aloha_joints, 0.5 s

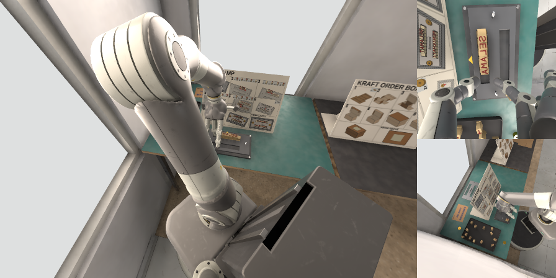R joints -28 20 -76 125 -4 65 166, 328 -268 80, -16 -4 -99, -50 87 5, 28, tips 0 -27 176, 30 119 161, 0 25 179, -30 121 160. Torso joints 618. Base. Head -42 54. Camera -7 107 678, 43 -40 -81, -68 -74 0
[-0.481, 0.349, -1.318, 2.181, -0.067, 1.130, 2.897, 0.19, 0.000, -0.027, 0.176, 0.030, 0.119, 0.161, 0.000, 0.025, 0.179, -0.030, 0.121, 0.160, 0.618, 0.000, 0.000, 0.000, -0.741, 0.944]

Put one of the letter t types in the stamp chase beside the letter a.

[-0.730, 0.350, -1.318, 2.170, -0.013, 1.082, 2.402, 0.19, 0.000, -0.027, 0.176, 0.030, 0.124, 0.157, 0.000, 0.025, 0.179, -0.030, 0.125, 0.157, 0.619, 0.000, 0.000, 0.000, -0.741, 0.944]
